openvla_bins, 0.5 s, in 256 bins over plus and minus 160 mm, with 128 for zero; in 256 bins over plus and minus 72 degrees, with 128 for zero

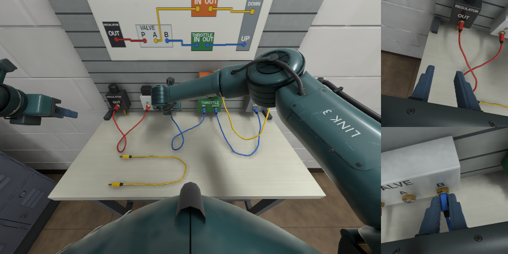R -93 -92 616, 1 2 100, 100 -2 -1, 15. L -395 -40 403, -2 11 99, 100 0 2, 34. Base. Head 0 45. Camera 456, 0 -71 -70

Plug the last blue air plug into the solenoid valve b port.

127 134 123 126 128 128 78 128 128 128 128 128 128 79 128 128 128 128 128
